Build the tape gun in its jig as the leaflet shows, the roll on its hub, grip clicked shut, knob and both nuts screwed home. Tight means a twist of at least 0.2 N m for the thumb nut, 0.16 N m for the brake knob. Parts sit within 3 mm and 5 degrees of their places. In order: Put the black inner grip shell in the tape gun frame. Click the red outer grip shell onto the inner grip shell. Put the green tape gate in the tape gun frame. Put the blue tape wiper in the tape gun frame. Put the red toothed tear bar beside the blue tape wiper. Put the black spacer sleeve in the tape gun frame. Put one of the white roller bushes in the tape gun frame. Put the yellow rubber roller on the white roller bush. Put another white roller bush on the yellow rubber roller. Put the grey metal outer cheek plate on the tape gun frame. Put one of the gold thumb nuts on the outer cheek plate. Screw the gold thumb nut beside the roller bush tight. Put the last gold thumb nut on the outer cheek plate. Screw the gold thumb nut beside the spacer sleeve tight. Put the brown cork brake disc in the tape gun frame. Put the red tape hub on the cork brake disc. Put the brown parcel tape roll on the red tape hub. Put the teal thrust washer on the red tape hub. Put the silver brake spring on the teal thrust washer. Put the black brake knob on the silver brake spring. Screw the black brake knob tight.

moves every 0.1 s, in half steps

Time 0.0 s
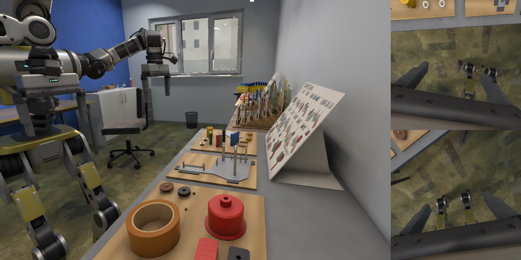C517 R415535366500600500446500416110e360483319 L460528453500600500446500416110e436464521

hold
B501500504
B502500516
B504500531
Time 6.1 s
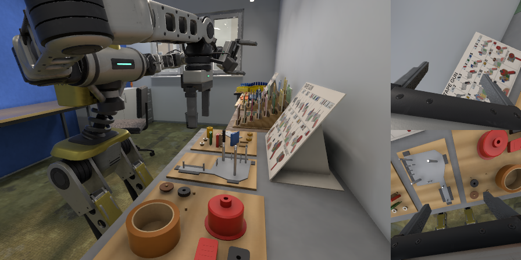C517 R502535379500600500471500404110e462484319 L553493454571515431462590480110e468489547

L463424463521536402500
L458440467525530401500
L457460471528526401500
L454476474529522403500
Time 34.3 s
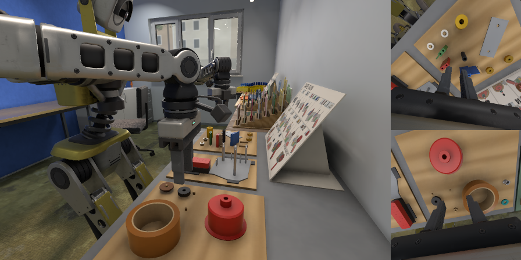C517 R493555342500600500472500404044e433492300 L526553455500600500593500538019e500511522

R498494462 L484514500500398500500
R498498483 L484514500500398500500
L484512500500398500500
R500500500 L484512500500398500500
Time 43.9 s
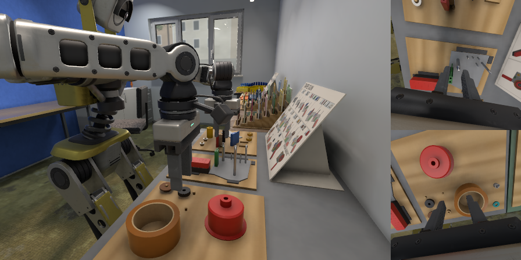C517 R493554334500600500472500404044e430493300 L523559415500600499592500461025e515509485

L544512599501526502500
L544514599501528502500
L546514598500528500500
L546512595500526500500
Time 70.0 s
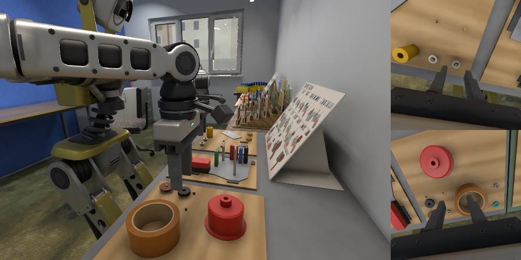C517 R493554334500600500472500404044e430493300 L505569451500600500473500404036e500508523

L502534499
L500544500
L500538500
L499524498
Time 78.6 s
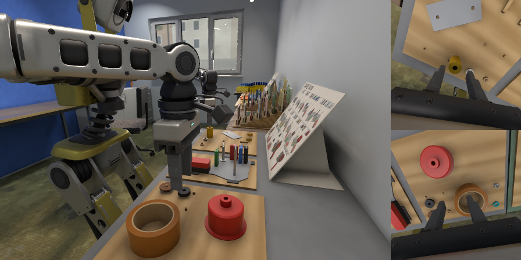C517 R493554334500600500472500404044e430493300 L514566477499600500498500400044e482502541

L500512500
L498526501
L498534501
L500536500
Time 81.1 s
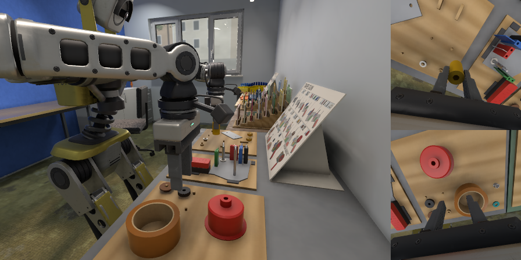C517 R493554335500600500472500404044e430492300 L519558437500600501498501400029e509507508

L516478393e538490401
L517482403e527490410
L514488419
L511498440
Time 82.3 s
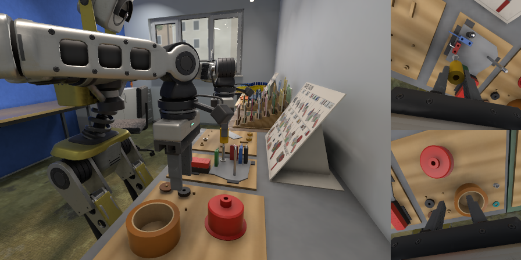C517 R493554334500600500472500404044e430493300 L523556411499600500498500400029e516506482

L498510501
L500514500
L502516499
L502516499
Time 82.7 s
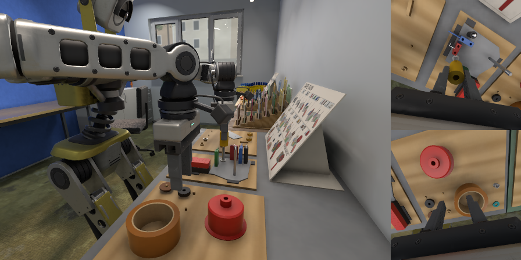C517 R493554334500600500472500404044e430493300 L523559411499600500498500400029e516507482

L500516500
L500516500
hold
hold
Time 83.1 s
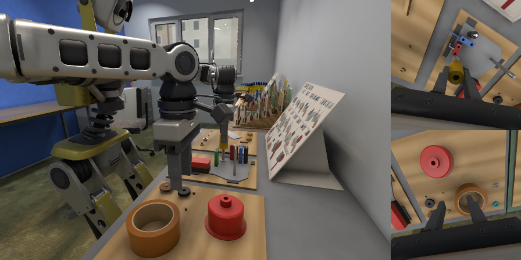C517 R493554334500600500472500404044e430493300 L523562411499600500498500400029e515508482

hold
hold
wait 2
L500508500
L500518500
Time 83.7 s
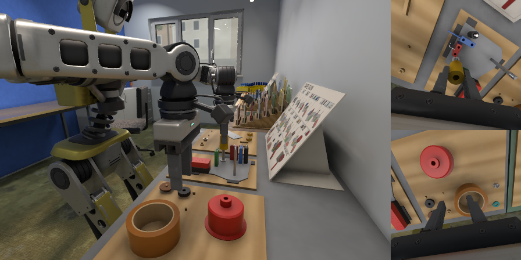C517 R493554335500600500472500404044e430493300 L523562411499600500498500400029e515509483

L502534499
L503542500
L503538500
L500528500
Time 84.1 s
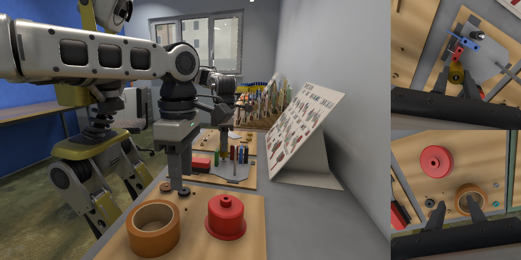C517 R493554335500600500472500404044e430493300 L523570411499600500498500400029e515512482

L500520500
L500514500
L500506500
hold
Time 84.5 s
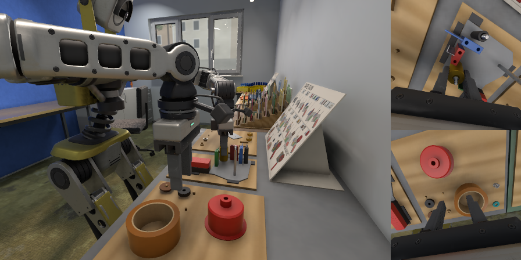C517 R493554335500600500472500404044e430493300 L523573411499600500498500400029e514514482

hold
L500502500500500500514
L500502500500500500510
L500502500
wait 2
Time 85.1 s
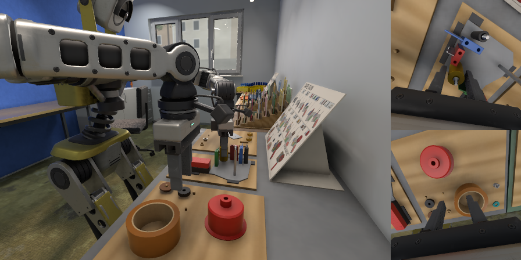C517 R493554335500600500472500404044e430493300 L523573411500600500498500400039e514514482

hold
L500486500
L500470500
L498450501
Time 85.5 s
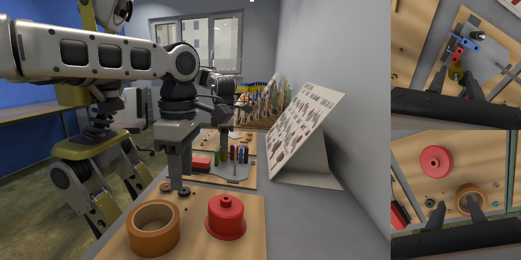C517 R493554334500600500472500404044e430493300 L523569411500600500498500400039e515512483

L497438505501500502503
L494448524
L488468547500500500494
L479490574
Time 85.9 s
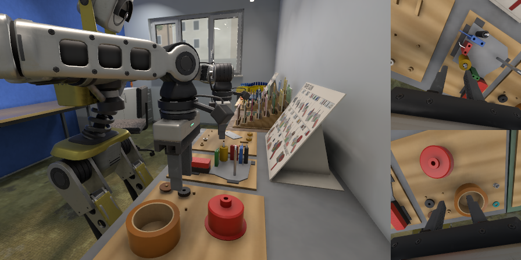C517 R493554334500600500472500404044e430493300 L522560416499600500498500400035e515507488

L470508593
L469518604
L473520609
L471522610
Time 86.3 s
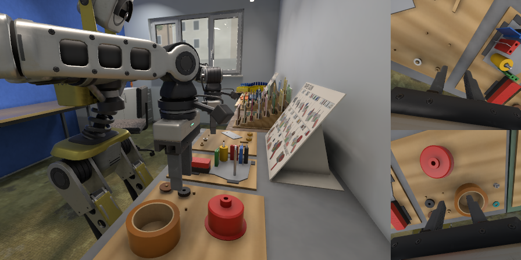C517 R493554335500600500472500404044e430493300 L515563442500600500498500400036e508508510

L470524606
L473520600
L478514588502500499500
L484512564
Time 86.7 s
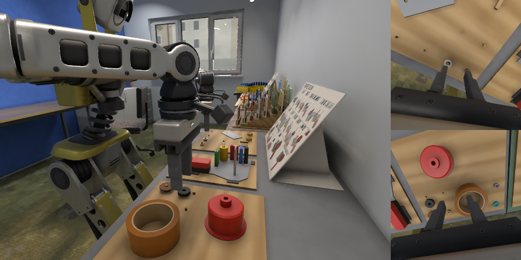C517 R493554335500600500472500404044e430493300 L510567462501600500498500400036e494506531

L490510538
L496506517
hold
L500500500
hold
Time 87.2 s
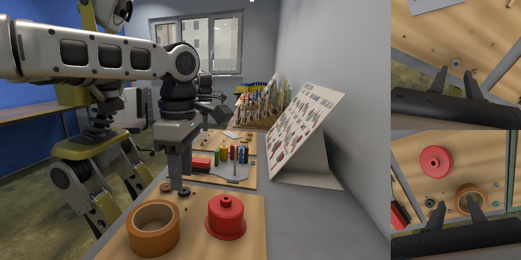C517 R493554334500600500472500404044e430493300 L509568465500600500498500400036e490505535

hold
L502508499
L503520500
L500534500
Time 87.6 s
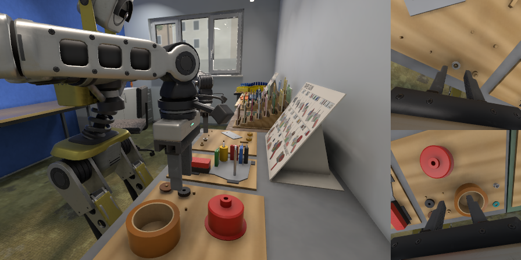C517 R493554334500600500472500404044e430493300 L509571465500600500498500400036e490506534

L499542498
L499536498
L500526500
L500518500
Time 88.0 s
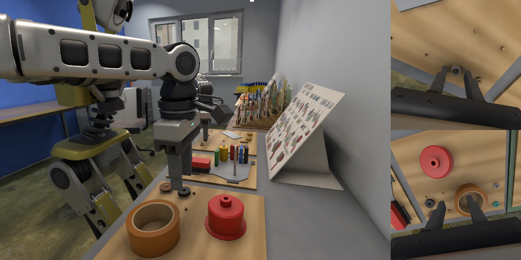C517 R493554335500600500472500404044e430493300 L509578465500600500498500400036e490508533

L500514500
hold
L500502500
L500500500500500500465
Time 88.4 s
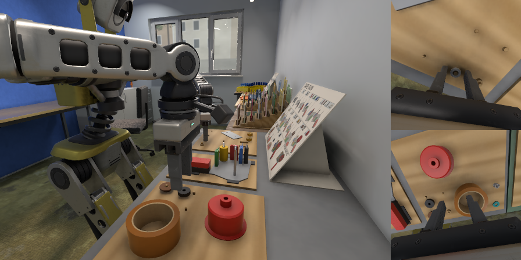C517 R493554335500600500472500404044e430493300 L509579465500600500498500400036e490509533

hold
hold
hold
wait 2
L500486500
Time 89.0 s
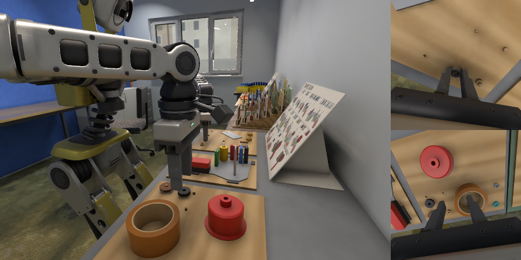C517 R493554335500600500472500404044e430493300 L509579465500600500498500400021e490509533

L502470499
L507458481
L513452457
L522454428e559496440
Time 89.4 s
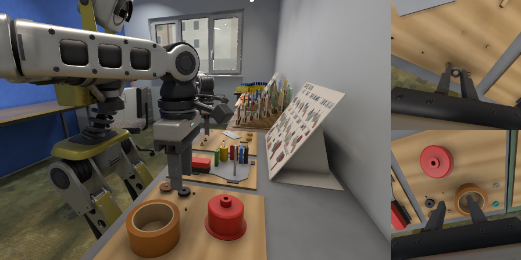C517 R493554335500600500472500404044e430493300 L511570459500600500498500400021e494508530

L528462404
L527468394
L527468391
L529470390
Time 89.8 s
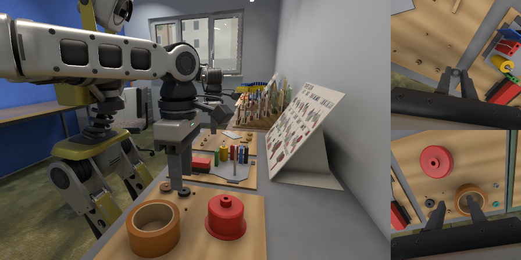C517 R493554335500600500472500404044e430492300 L516563438500600501498501400021e508508510

L527474391
L527480400
L524488412
L519500436
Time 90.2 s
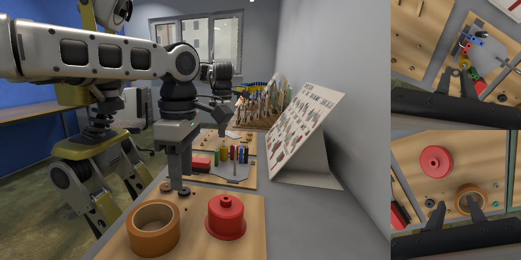C517 R493554334500600500472500404044e430492300 L522558414500600501498501400021e515507488

L510512460
L505516482
L502514496
L500508500
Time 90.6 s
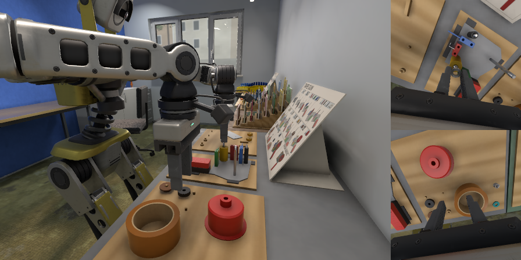C517 R493554335500600500472500404044e430492300 L523561411500600500498500400021e515509482

hold
hold
L501504502
L503508500
L503512500
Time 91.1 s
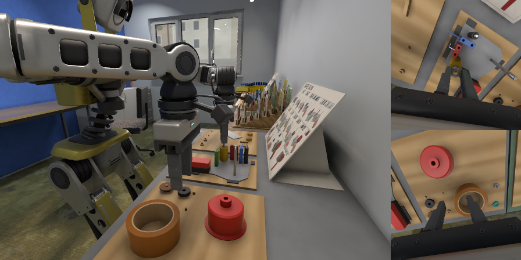C517 R493554335500600500472500404044e430492300 L523562411500600500498500400021e515509482

L501512502
L501514502
L500516500
L500516500
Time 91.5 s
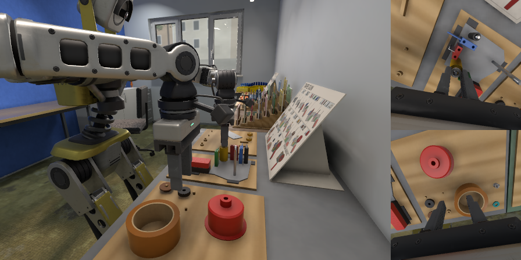C517 R493554335500600500472500404044e430492300 L523566411500600500498500400021e515510482

L500512500
L500506500
hold
hold
L500502500500500500514
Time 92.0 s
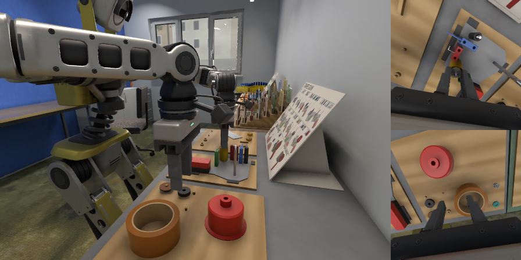C517 R493554334500600500472500404044e430492300 L523567411500600500498500400021e515511482

L500502500500500500510
hold
hold
hold
hold
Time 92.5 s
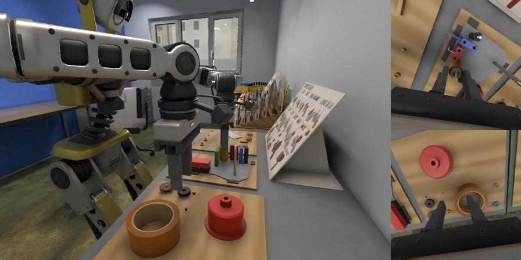C517 R493554335500600500472500404044e430492300 L523567411500600500498500400031e515511482

L500488500
L501474502500498500535
L503462513500490500500
L505460530500478500500
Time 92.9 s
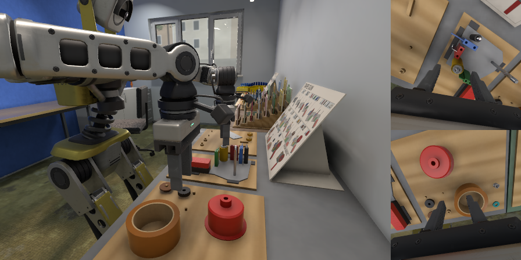C517 R493554334500600500472500404044e430492300 L524561413500600500504500400066e515509484

L513476558498456501500
L521496582500434500500
L524510601500420500500
L525514605500416500500
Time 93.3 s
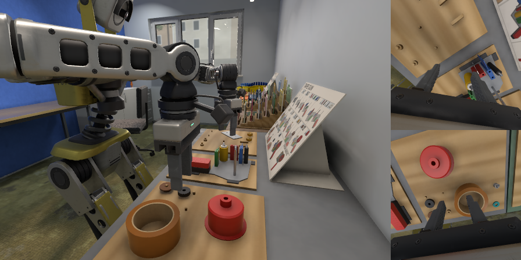C517 R493554335500600500472500404044e430492300 L529560432500600500553500415066e512508499

L525516608501414502500
L526514610501414502500
L525514611500414500500
L524514609500414500500
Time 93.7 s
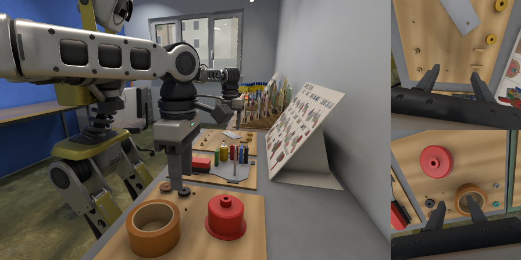C517 R493554335500600500472500404044e430492300 L535564456500600500594500465066e503508518

L525514608500414500500
L527516607501416502500
L525514595500426500500
L519512579502438499500
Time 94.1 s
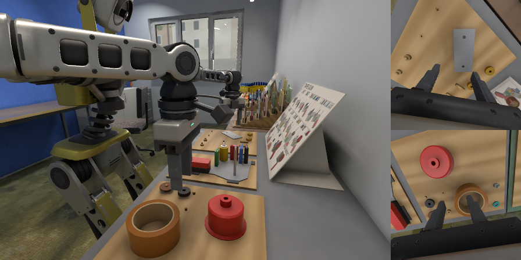C517 R493554335500600500472500404044e430492300 L540566476500600499598500519066e493507531

L512510553502456499500
L509506532500474500500
L505502514500488500500
hold
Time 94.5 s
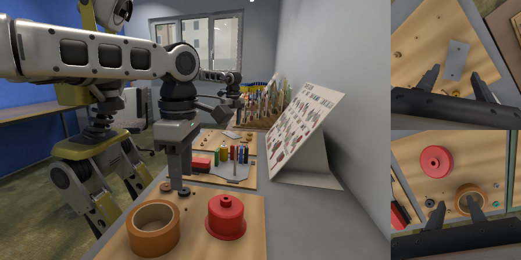C517 R493554335500600500472500404044e430492300 L542568484500600500591500542066e490506534

L500500500
hold
L500502500
L500512500
L500524500
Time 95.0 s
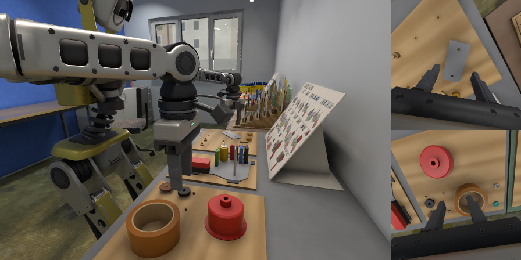C517 R493554334500600500472500404044e430492300 L542570484500600500591500541066e490507534

L499540498e505502496
L499552498e505510493
L499546498500498500500e503514495
L497534500
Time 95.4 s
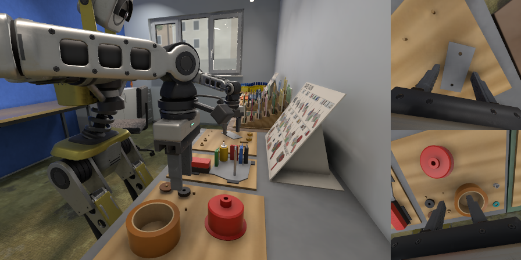C517 R493554335500600500472500404044e430492300 L542579484500600500591500542066e491509533

L500520500
L502514499
hold
L500502500
hold
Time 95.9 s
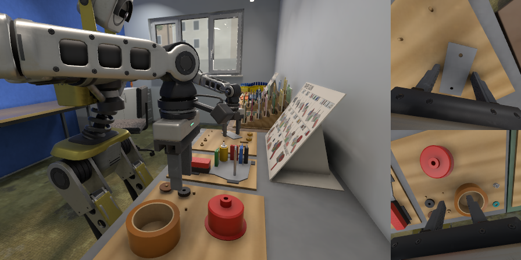C517 R493554335500600500472500404044e430493300 L542582484500600500591500542065e491510532

L500502500500500500460
L500502500500500500460
L500504500500500500460
L500504500500500500490
L500504500500500500490
L500504500500500500490
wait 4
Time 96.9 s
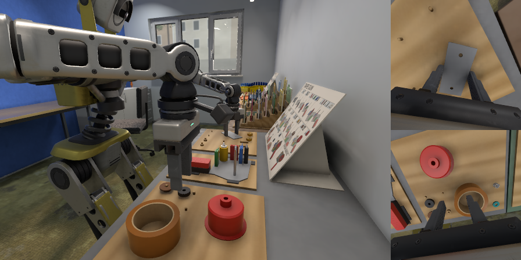C517 R493554334500600500472500404044e430493300 L542582484500600500591500542051e491510532

L500490500
L500476497
L498456483500494500500
L493448464500488500500
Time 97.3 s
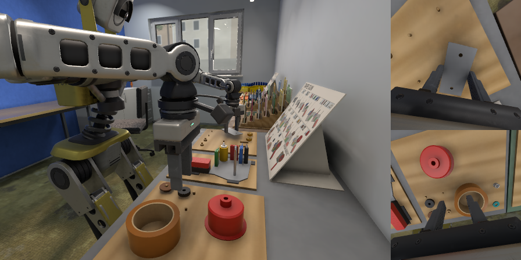C517 R493554335500600500472500404044e430493300 L541575481500600500589500545051e491508532

L491452431500478500500
L491462404500470500500
L490470392500466500500
L489474387500464500500
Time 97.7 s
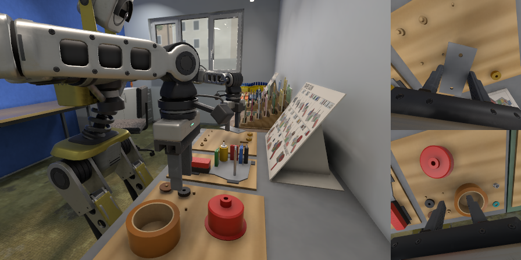C517 R493554334500600500472500404044e430493300 L539567460500600500577500564051e499510523

L489472387500464500500
L488472389500464500500e548502418
L486474390500464500500e544496414
L486476390500464500500
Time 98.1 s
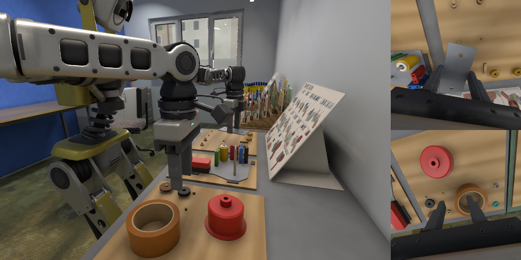C517 R493554335500600500472500404044e430492300 L536562439500600500559500580051e510510505

L488476391498464501500
L486476393499464498500
L488484407499468498500
L492496424500476500500
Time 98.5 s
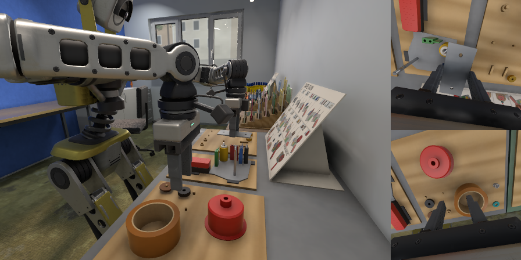C517 R493554334500600500472500404044e430492300 L533557416500600500536500593051e515510485

L496512450500484500500
L498522470499490498500
L498522486
L502516496
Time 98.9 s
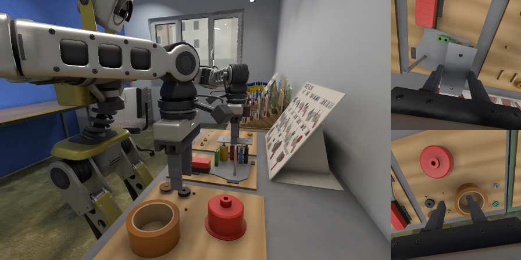C517 R493554335500600500472500404044e430492300 L532561408500600500528500596051e515512478

L500508500
hold
L500500500
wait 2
L498502501501498502500
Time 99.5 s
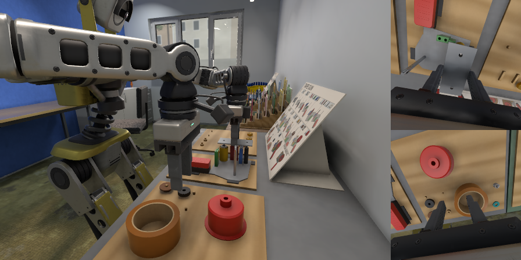C517 R493554334500600500472500404044e430492300 L532562408500600500528500596051e515512478

L498506501
L500508500
L501508502
L501510502
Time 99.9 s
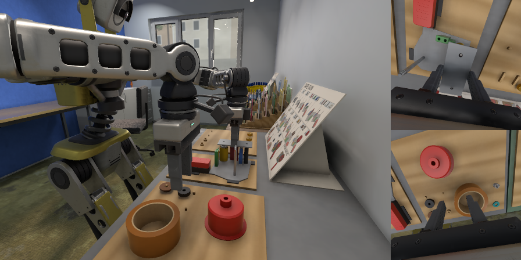C517 R493554334500600500472500404044e430492300 L532564408500600500527500596051e515513478

L501512502
L500512500
L500510500
L500506500
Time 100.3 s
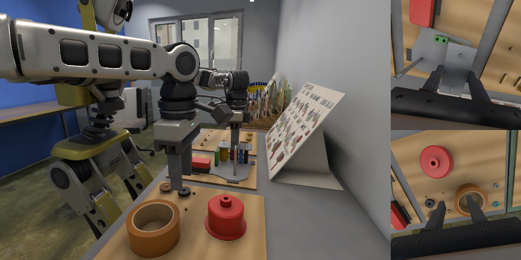C517 R493554334500600500472500404044e430492300 L532566408500600500527500596051e514514478

hold
hold
L500502500500500500514
L500502500500500500509
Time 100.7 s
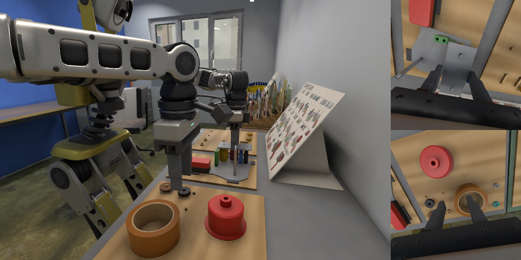C517 R493554334500600500472500404044e430492300 L532566408500600500527500596062e514514478

hold
hold
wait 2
L500488500
L501476502500500500479
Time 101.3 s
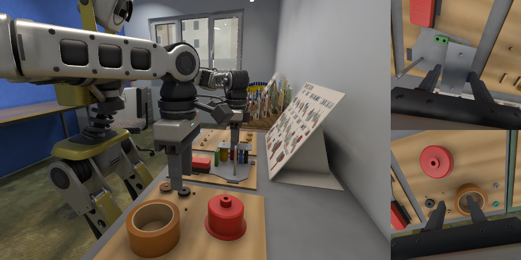C517 R493554335500600500472500404044e430492300 L532565408500600500527500596060e514514478

L506468513500496500500
L514468528500490500500
L528482553500480500500
L536500575500472500500
